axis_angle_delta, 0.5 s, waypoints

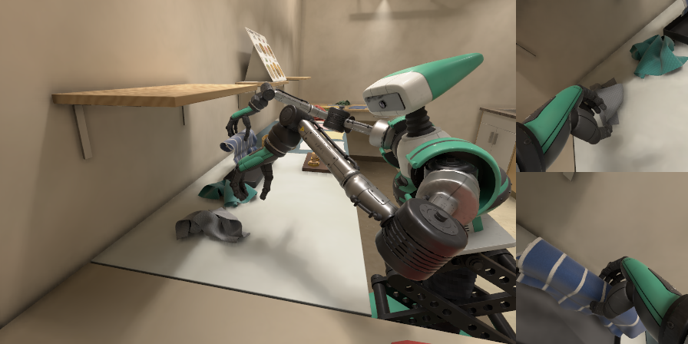R 762 -206 153, 8 0 -100, 100 0 8, 45, tips 15 15 125, 21 75 125, 4 75 125, -12 75 122, -28 71 110. L 561 267 114, 0 0 -100, -100 0 0, 32, tips 15 -23 124, 21 -70 125, 4 -70 125, -13 -70 121, -28 -73 109. Base. Camera 377 911 406, 25 -91 -33, -97 -26 0

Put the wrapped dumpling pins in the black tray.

right position: 1.7 0.1 0.1; rotation: -0.28 0.95 -0.16 0.2; gripper: 3.1; thumb: 0.0 1.3 -0.1; index: 0.0 -0.6 -0.1; middle: 0.0 -0.4 -0.1; ring: 0.0 -0.1 0.0; little: 0.0 0.0 0.0
left position: 0.0 0.0 0.0; rotation: -0.29 -0.95 -0.12 0.4; gripper: 3.2; thumb: 0.0 0.0 0.0; index: 0.0 0.0 0.0; middle: 0.0 0.0 0.0; ring: 0.0 0.0 0.0; little: 0.0 0.1 0.0
base: 0.0 0.0 0.0
